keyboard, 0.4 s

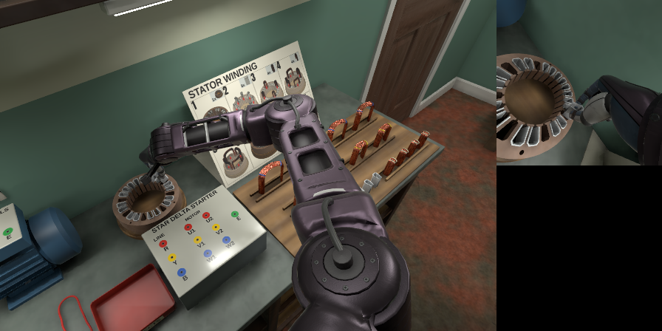R -264 573 500, 3 99 12, -80 -5 60, 1, tips 13 29 105, 14 49 105, 5 37 56, -9 35 50, -18 34 45. Base. Camera 674, -3 74 67, 100 4 0

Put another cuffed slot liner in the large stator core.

> a1 f1 s2 k1 j1 x1
